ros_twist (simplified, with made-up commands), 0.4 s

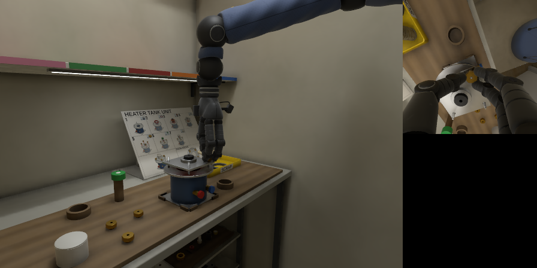R 837 -243 154, 1 1 -100, -90 44 0, 12, tips 0 -18 176, 15 17 178, -15 15 177. Base. Camera 369 310 344, 66 -73 -17, -74 -67 1

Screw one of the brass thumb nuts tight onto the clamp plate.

twist: {linear: {x: -0.002, y: -0.002, z: 0.000}, angular: {x: 0.00, y: 0.01, z: -1.63}}
gripper: {position: 0.000}
thumb: {thumb_x: 0.000, thumb_y: 0.000, thumb_z: 0.000}
index: {index_x: 0.000, index_y: 0.000, index_z: 0.000}
middle: {middle_x: 0.000, middle_y: 0.000, middle_z: 0.000}
cmd_vel: {linear: {x: 0.000, y: 0.000}, angular: {z: 0.000}}
